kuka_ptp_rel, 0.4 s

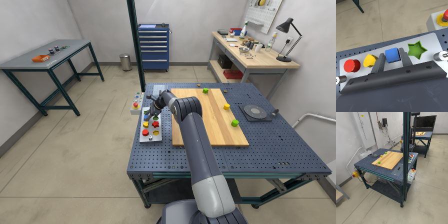R joints -14 71 40 45 68 82, 667 305 45, -5 66 -75, 100 8 0, 43. Torso joints 480. Base. Head 0 43. Camera 25 154 691, 73 0 -68, 0 -100 0

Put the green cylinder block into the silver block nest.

PTP_REL {A1 2.01, A2 -5.86, A3 4.81, A4 -0.33, A5 0.71, A6 1.03}
GRIP(59.5)
